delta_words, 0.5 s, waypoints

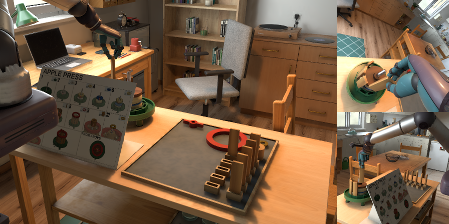R -221 360 1339, 7 100 -1, 89 -6 45, 8, tips 15 33 124, 23 56 126, 6 55 126, -9 40 64, -22 39 58. Base. Camera 651, 0 41 91, 100 -1 0

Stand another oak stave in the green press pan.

R right 1 down 85 cw 1 close 4t500503500i501499499m501498500r500500500l500500501 B499500500
